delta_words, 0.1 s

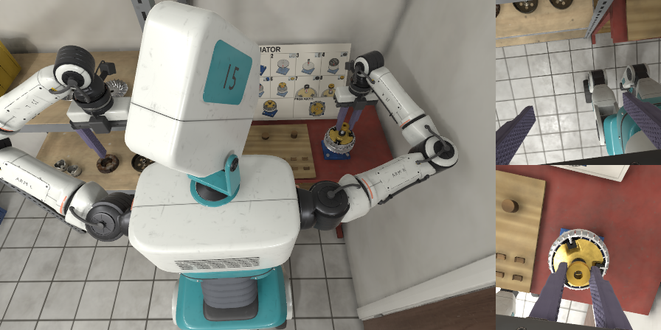R 329 764 668, 0 100 0, 100 0 7, 33. L -326 581 433, 0 100 0, 100 0 4, 128. Base. Camera 912, -2 83 55, 100 2 0

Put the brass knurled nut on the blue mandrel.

R down 1 close 32 B500500500
